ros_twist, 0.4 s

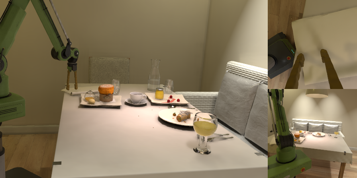R 632 -23 34, 0 0 -100, 94 -33 0, 48. Camera -790 -1472 499, 82 53 -22, 55 -83 6

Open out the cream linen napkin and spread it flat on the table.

twist: {linear: {x: -0.001, y: 0.001, z: -0.012}, angular: {x: 0.00, y: 0.00, z: 0.00}}
gripper: {position: 0.048}
